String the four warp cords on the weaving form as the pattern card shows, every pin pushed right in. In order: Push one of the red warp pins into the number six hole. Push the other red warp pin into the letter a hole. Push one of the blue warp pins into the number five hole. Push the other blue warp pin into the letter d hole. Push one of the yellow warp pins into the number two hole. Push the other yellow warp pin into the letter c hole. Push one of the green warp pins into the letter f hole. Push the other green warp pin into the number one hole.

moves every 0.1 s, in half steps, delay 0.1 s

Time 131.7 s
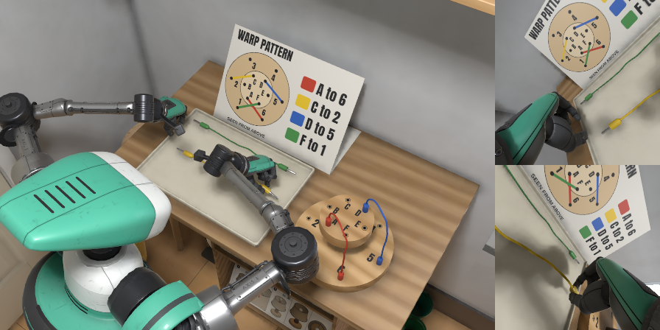C554 R494824469528594479558501581001t516535624i516558625m507545563r490543556l478542551e510768387 L430816516486599510443500418012t516472625i515434626m506457574r490460566l478461559e337770491

R501494499519500524500e526522460
R501494499517500525500
R502496496517500525500
R502492496517500525500
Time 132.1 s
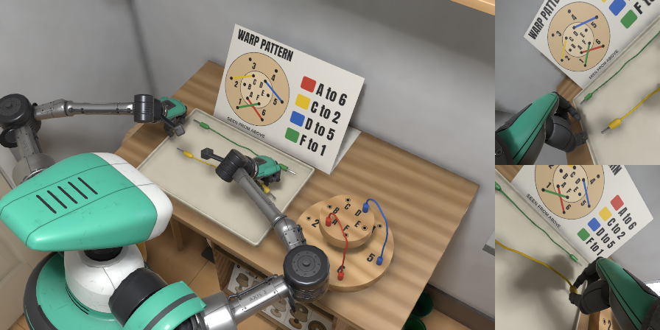C554 R494823469510599492558501581001t516535624i516558625m507545563r490543556l478542551e515772379 L430816516486599510443500418012t516472625i515434626m506457574r490460566l478461559e337771491

R502496496517500525500
R500498497517498525500
R501498499519498524500
R500498497519500524500
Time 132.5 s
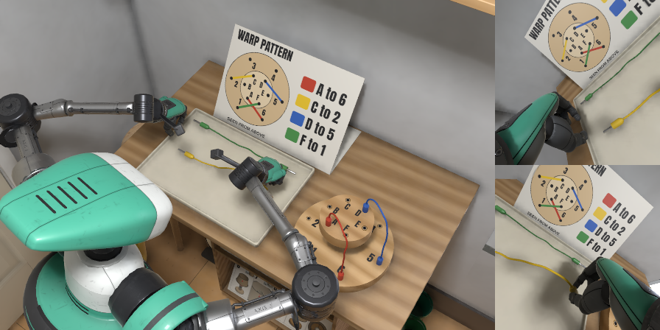C554 R493822469492600505558501582001t516535624i516558625m507545563r490543556l478542551e519776370 L430815516486599510443500418012t516472625i515434626m506457574r490460566l478461559e337771491

R503498497516500523500
R503500497514500522500
R501502499513500518500
R501500499511500512500
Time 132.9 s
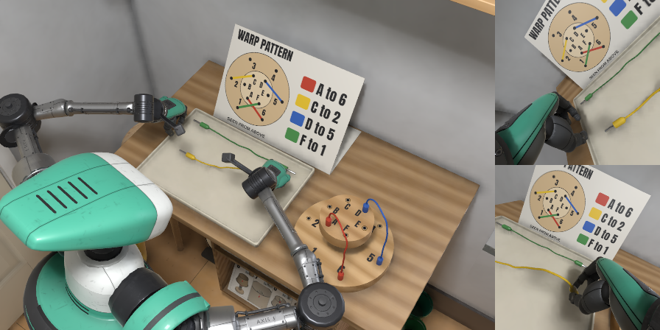C554 R493822469476596516558500582001t516535624i516558625m507545563r490543556l478542551e521780362 L430816516486599510443500418012t516472625i515434626m506457574r490460566l478461559e337771491

R501500499507500507500
R501498499
hold
hold
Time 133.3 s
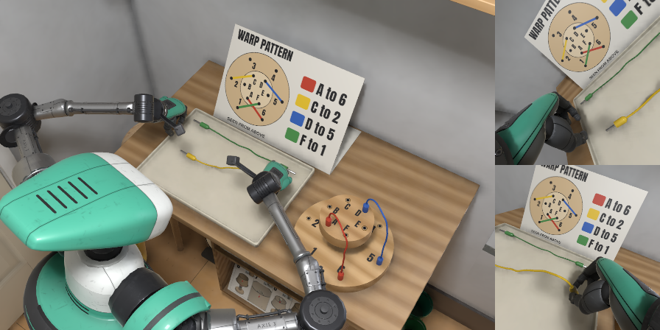C554 R493822469472594520558500582001t516535624i516558625m507545563r490543556l478542551e521782358 L430816516486599510443500418012t516472625i515434626m506457574r490460566l478461559e337771491

hold
hold
hold
hold
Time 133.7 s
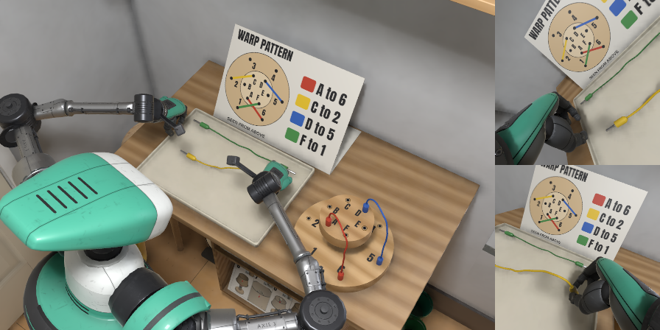C554 R493822469472594520558500582001t516535624i516558625m507545563r490543556l478542551e521782358 L430816516486598510443500418012t516472625i515434626m506457574r490460566l478461559e337771491

L502502496503500506500
L506504492507500510500e521486511
R500500500 L512510486512502516500
L516514482516504521500
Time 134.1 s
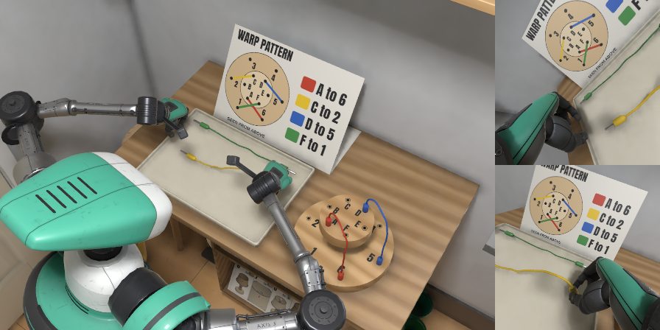C554 R493822469472594520558500582001t516535624i516558625m507545563r490543556l478542551e521782358 L431816515481597513443500418012t516472625i515434626m506457574r490460566l478461559e339770492

L520522477517504525500
L521522476519502524500
L523526474519502524500
L523528474517502525500
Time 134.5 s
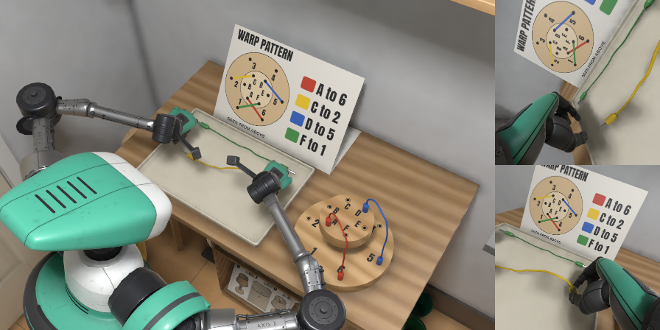C554 R493822469472594520558500582001t516535624i516558625m507545563r490543556l478542551e521781358 L434820511465590526441501419012t516472625i515434626m506457574r490460566l478461559e351767496

L524532473517502525500
L526534472516504523500e586496509
L524532476513504518500
L518526484509502513500
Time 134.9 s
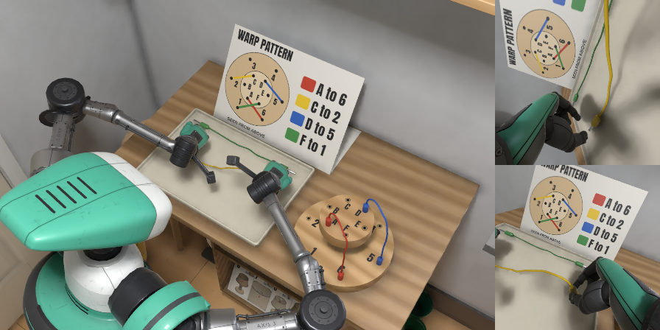C554 R493822469472594520558500582001t516535624i516558625m507545563r490543556l478542551e521782358 L439827506451579537439500420012t516472625i515434626m506457574r490460566l478461559e369767499

L508516490
Rt502525490 L502504496503500503500
hold
L500500500500500500500
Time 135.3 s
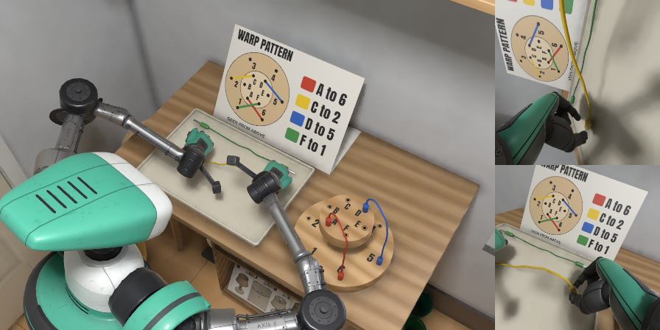C554 R493822469472594520558500582001t515535624i516558625m507545563r490543556l478542551e521782358 L441830504448575540439500421012t516472625i515434626m506457574r490460566l478461559e376768500

hold
hold
L499502499
L499506499
L497512500
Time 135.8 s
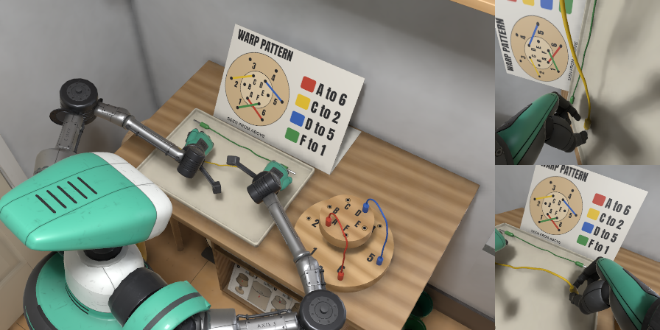C554 R493822469472594520558500582001t515535624i516558625m507545563r490543556l478542551e521782358 L441830504448576540439500421012t516472625i515434626m506457574r490460566l478461559e377768500

L497514500
L499514501
L500512500
L501512499
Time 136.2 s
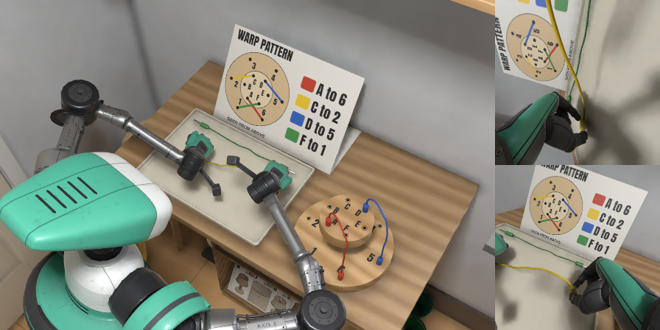C554 R493822469472594520558500582001t515535624i516558625m507545563r490543556l478542551e521782358 L440833504448575540439500421012t516472625i515434626m506457574r490460566l478461559e377769500

L500508497
L499504499
hold
L500500500
hold
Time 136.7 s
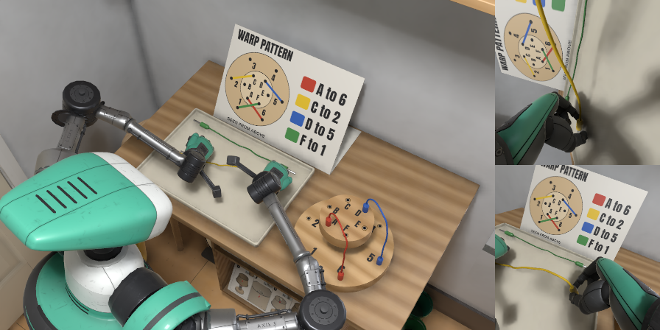C554 R493822469472594520558500582001t515535624i516558625m507545563r490543556l478542551e521782358 L441835504448576540439500421011t515472625i515434626m506457574r490460566l478461559e377770500

Lt500494500i501506500
hold
Lt500494500i500507500
Lt500494500i501507500
Lt500497499i500504499
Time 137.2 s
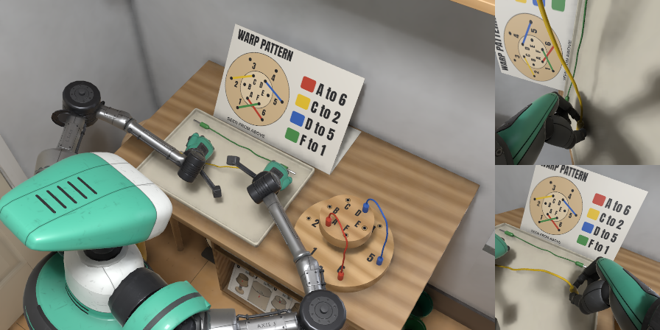C554 R493822469472594520558500582001t515535624i516558625m507545563r490543556l478542551e521782358 L441835504448576540439500421004t515467625i515440626m506457574r490460566l478461559e377770500

Lt501490496i502510496m500500498r500500498l501500499
Lt502483493i503516493m500500497r500500497l501500497
Lt501485495i502514495m500500497r500500497
Lt501490497i501510497m500500497r500500497l501500497
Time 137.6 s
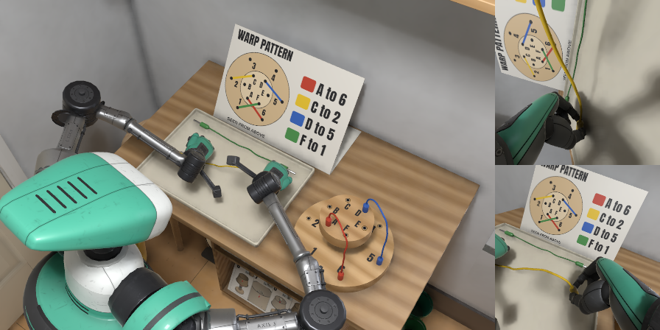C554 R493822469472594520558500582001t515535624i516558625m507545563r490543556l478542551e521782358 L441835504448575540439500421001t515465624i516441626m506457572r490460564l479461557e377770500

Lm500500497r500500497
Lm500500497r500500497l500500498
Rt504527489i505475488 L500496500t501488496i502513495m500500497r500500497l500500498
R497498500t504527488i505474488 L500492500499500499500m500500497r500500497l500500498
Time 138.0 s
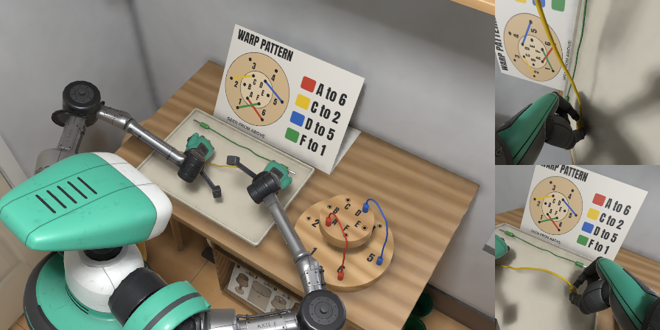C554 R493822469472594520558500582001t515535624i516558625m507545563r490543556l478542551e521782358 L441835504448576540439500421002t515465624i516441626m506456569r491460560l479461554e377770500

R497496500500502500500 L500484497m500500497l500499498
R497494500501504501500 L500476497497500497500m500500497r499499498
R499492499503508500500 L502470496496500496500
R500492497503510500500 L506468497493500493500t502487496m500499498r500499499l500499499
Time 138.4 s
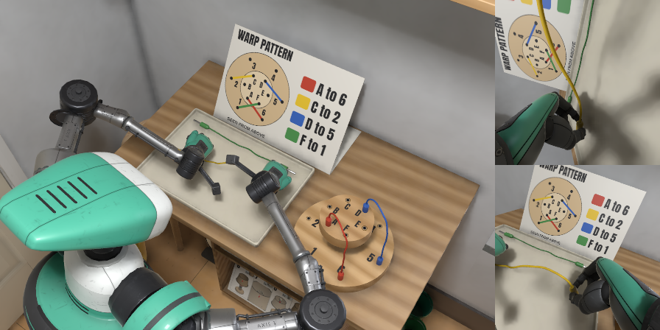C554 R493821469472594521559499580001t515536624i516559625m507545563r490543556l478542551e521782358 L441831504449577539439500421002t515466624i516441625m506456565r490460558l479460552e376769500

R502490496506516500500 L507466499489502488500e475482499
R502492496507522499500 L507466502482504484500m500499498r500499499l500499499
R500494494508526500500 L508468500478504479500
R499496493508528500500 L510472499477504478500
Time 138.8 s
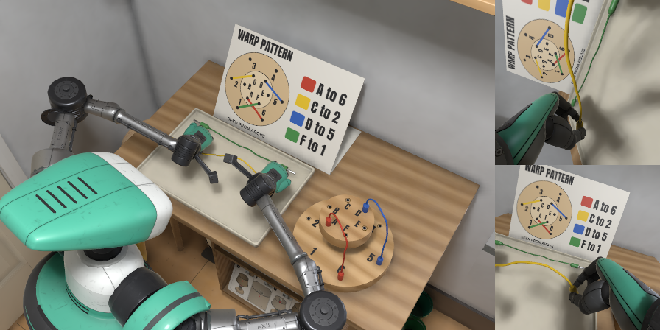C554 R493819468476593529569496572001t515536624i516559625m507545563r490543556l478542551e521782358 L443824503458585532437498422002t515465624i516441625m506455563r490459557l478458551e370766499

R502496490508530500500 L513474499477504475500r500498499
R503496489510530499500 L517474498477504475500
R503496489510528499500 L520476498477504475500
R503496489508528500500 L521476497477504478500
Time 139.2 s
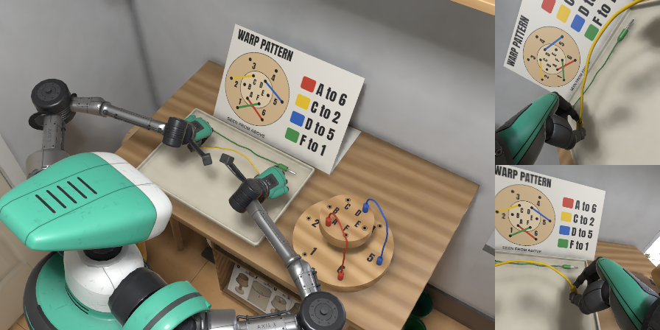C554 R494819467483590540583491555001t515536624i516559625m507545563r490543556l478542551e521783358 L447820502475595517435496424002t515465624i516441625m506455562r490457556l478458551e361766499

R503496489508528500500 L521476497477506478500
R503498489508528500500 L523478496477506475500
R501498489508530500500 L524478494477504475500t502486495i503514495
R501498489508532500500 L526476496479504476500t502487496i502513496
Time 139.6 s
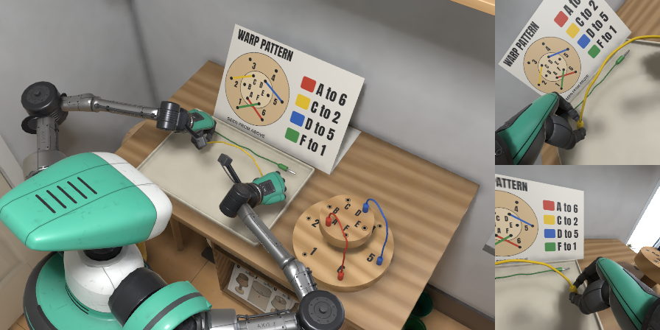C554 R495818465492587548593489536001t515536624i516559625m507545563r490543556l478542551e521785359 L452815501492600501431495428002t515465624i516441625m506455562r490457556l478458551e355767497

R501498489510532499500 L527472497479504476500
R501498486510532499500e493502525 L531470496477504478500e492496497
R501498483510534499500e494490527 L534472493478504479500
R502498485510536499500e496482531 L537476493480504478500
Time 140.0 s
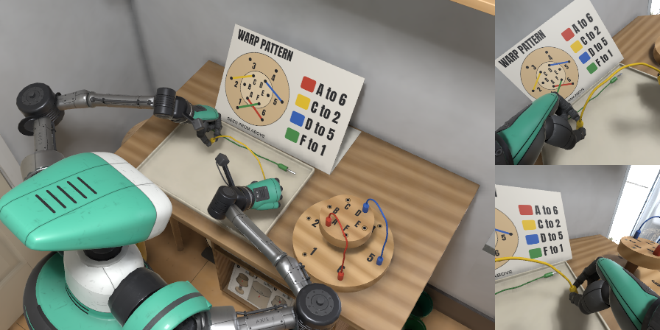C554 R496817462504583555598487512001t515536624i516559625m507545563r490543556l478542551e519787364 L459809500508599485428495430002t515465624i516441626m506455562r490457556l478458551e352768497

R502500485511536501500e494480532 L538480495480504478500t502486496i503515495
R505500485511534501500e493480531 L540478494480504478500
R505498485508534500500e493480531 L544476490480504478500t502487496i502514495
R505498482508534500500e491482532 L549476488479504476500t502486495
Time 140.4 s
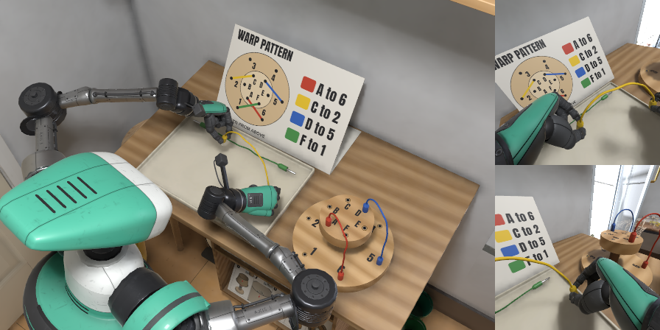C554 R497817459519578559598487485001t515536624i516559625m507545563r490543556l478542551e518783370 L468804498522593471426497433002t515465624i517441626m506455562r490457556l478458551e353768497

R505496482510534499500e490480531 L549476488477504478500t502488496
R508496485511534501500e488462532 L549480486478504479500t502485495i503516494
R508496488510534502500e485434535 L551478481481504479500t502486495i503515494
R509496486508534500500e481426533 L552476480483504481500t502484495i502516494
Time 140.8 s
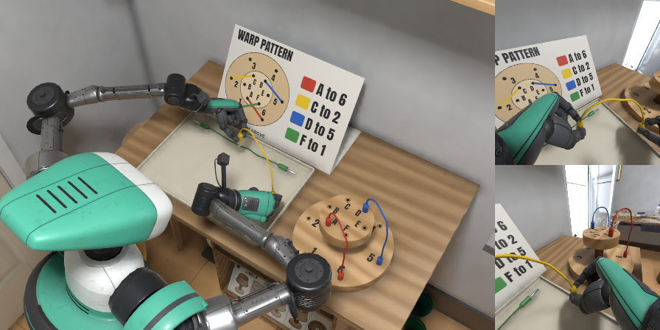C554 R499816456534574559591490460001t515536624i516559625m507545563r490543556l478542551e516777376 L479799494535583456423498436002t515465624i516441626m506455562r490457556l478458551e358769498

R511496485508530500500e480436526 L555472480485508484500t502482494i502518493
R512498481507526502500e488456514 L559470476492512491500t503479492i503521491
R515500481506522500500e493472507 L565470471499514499500t502482494i503518493
R519498485506520500500e494478503 L575464467500516500500t502487496i502512496
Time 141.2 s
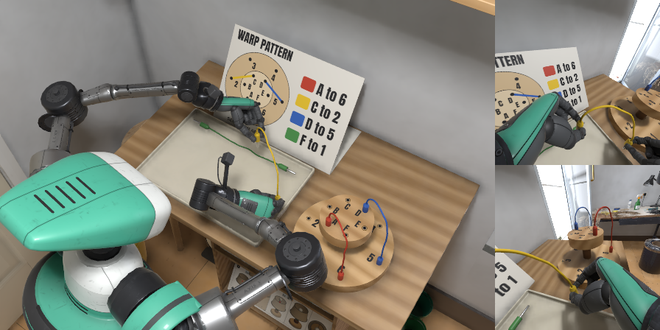C554 R502816452545570555581493442001t515536624i516559625m507545563r490543556l478542551e513764381 L491793489538575446419500442002t515465624i516441625m506455562r490457556l478458551e367770500

R521496487506518500500e496478501 L577464463500516500500
R519498485506518500500e496478501 L577470460500516500500t502486496i502514495
R519498485506520500500e494478503 L579472456501514499500t503483494i503517493
R521494487506520500500e491472502 L578468449500514497500t502487496i502513495
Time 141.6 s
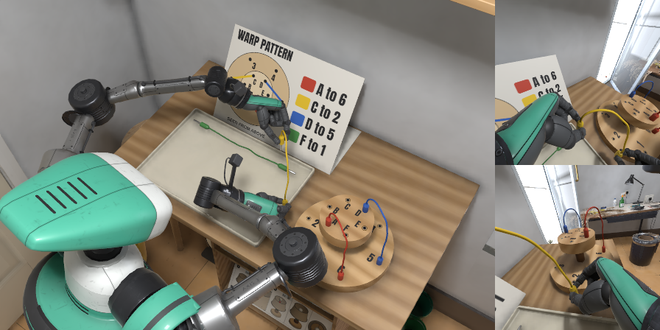C554 R507816449553568551572496431001t515536624i516559625m507545563r490543556l478542551e512760382 L508787481531575442412499453002t515465624i516441626m506455562r490457556l478458551e385768499

R519498488506520500500e493478504 L572478443501516499500t503485495i503515494
R518498490506518500500e494484503 L571486441500516500500t502482493i503518493
R517496492504514502500 L567492440500514500500t502483494i503517494
R515494492e497484494 L563500435500510497500t502482494i503518493
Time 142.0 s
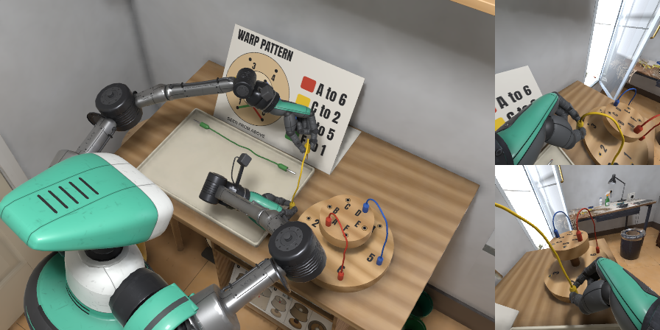C554 R511815447560565546562499421001t515536624i516559625m507545563r490543556l478542551e511755382 L523782469523575439407499463002t515465624i516441625m506455562r490457556l478458551e404766493

R512498492e496480493 L562506431501510499500t503480492i504521491
R512496495 L563502430500510500500t503477491i504524490
R512498495e496480496 L560498429501510499500t504474489i504526488
R509504495 L554510438500508500500t504474489i503527487
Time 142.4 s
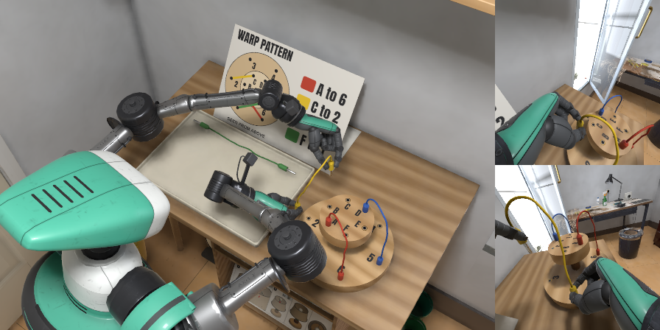C554 R514814445560566546560500420001t515536624i516559625m507545563r490543556l478542551e510752381 L536782454518575437404499471001t515464624i517441626m506455562r490457556l478458551e419764482

R508496500e494482497 L545504451499506499500
R506492500e490478501 L532494463500504497500t504480492i504521491
L515498475t503488496i502513495
R497498497 L505498488
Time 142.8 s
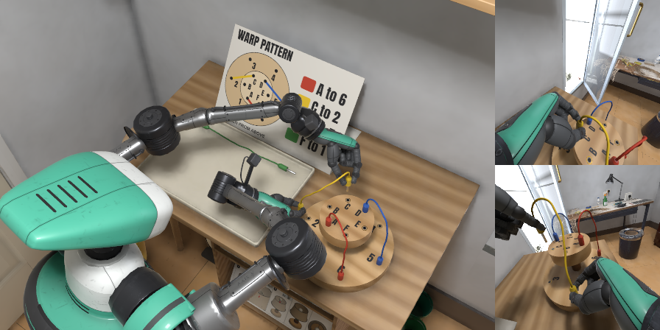C554 R516814445560566546561500420001t515536624i516559625m507545563r490543556l478542551e509748380 L545783444516575436403500476001t515464624i517441626m506455562r490457556l478458551e430765472

L501504499500500500500
L501502501
hold
hold
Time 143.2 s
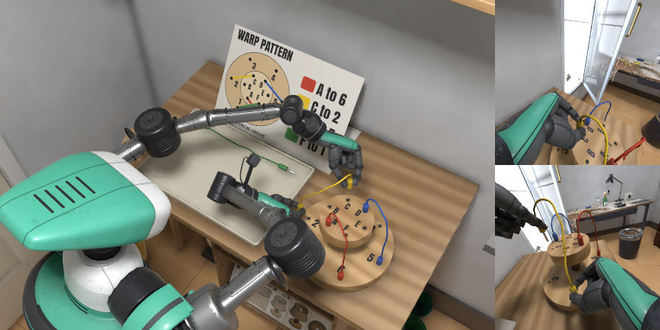C554 R515814445560566546561500420001t515536624i516559625m507545563r490543556l478542551e509748380 L545784444516575436403500476002t515465624i516441625m506455562r490457556l478458551e431765470

hold
L501502499
L501506499500500503500
L503510497
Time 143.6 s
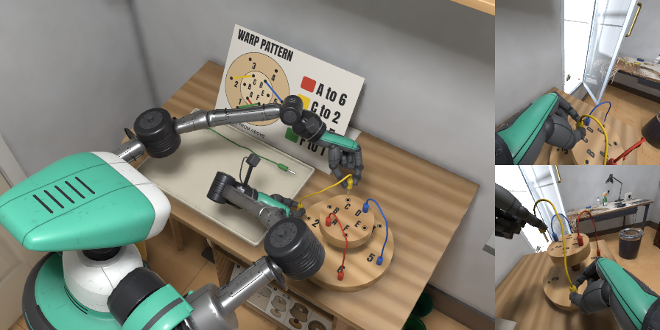C554 R515814445560566546561500420001t515536624i516559625m507545563r490543556l478542551e509748380 L545784444516575436403500476002t515465624i516441625m506455562r490457556l478458551e431765470

L503512497501500504500e504494496
Re497498503 L502514496
L501514499503500503500
L500506497503500503500
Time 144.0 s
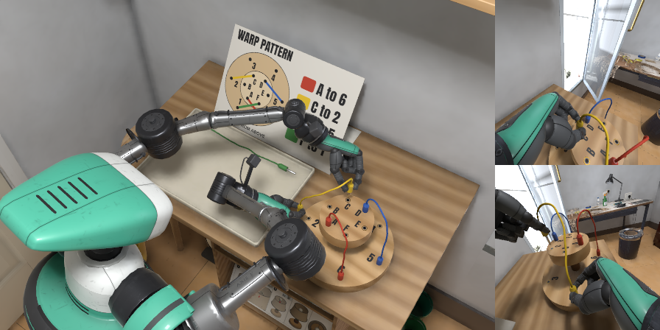C554 R515814445560566546561500420001t515536624i516559625m507545563r490543556l478542551e509748380 L546787443514576437403497476002t515465624i516441625m506455562r490457556l478458551e432765469

L497510497
hold
Rt504525489i505473487 L500500500
hold
